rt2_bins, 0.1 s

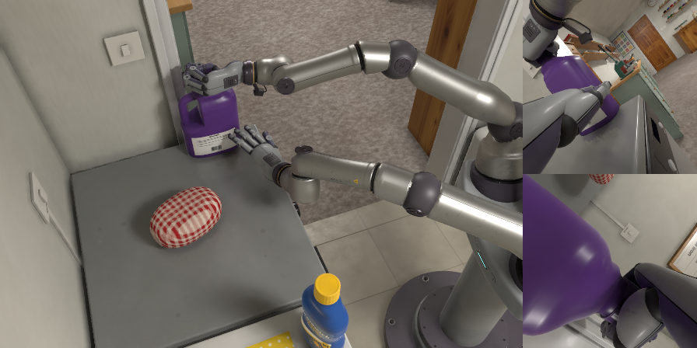R 863 -366 1122, 80 -60 4, 60 80 3, 2, tips 13 36 133, 23 59 134, 5 49 130, -11 28 71. L 695 -245 859, 29 -43 -85, -46 72 -52, 32, tips 61 -114 82, 33 -159 105, 5 -166 115, -22 -160 106. Camera 703 725 2013, -1 -63 -78, -100 7 -5

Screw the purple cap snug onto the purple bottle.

0 128 128 128 128 128 127 255 128 128 128 128 128 128 128 128 128 128 128 128 128 128 128 128 128 128 168 128 128 128 128 128 128 128 127 126 128 128 128
